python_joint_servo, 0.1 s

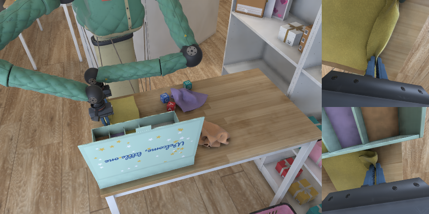R joints 73 58 -112 121 -118 59 80, 550 -255 18, 1 11 -99, -15 -98 -11, 6. L joints 59 3 -103 108 57 -93 100, 410 -225 19, 1 10 -99, -15 -98 -10, 6. Torso joints 836. Base. Camera 1492 -335 962, -67 28 -68, 42 91 -4
right.servo_j([1.266, 1.016, -1.950, 2.113, -2.063, 1.030, 1.392])
right.gripper.move(0.006)
left.servo_j([1.028, 0.060, -1.796, 1.877, 0.989, -1.616, 1.746])
left.gripper.move(0.006)
torso.move(0.836)
base.move(0.000, 0.000, 0.000)

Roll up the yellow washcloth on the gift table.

right.servo_j([1.278, 0.994, -1.954, 2.121, -2.077, 1.094, 1.427])
left.servo_j([1.025, 0.083, -1.784, 1.903, 0.975, -1.587, 1.742])
base.move(0.000, 0.000, 0.001)
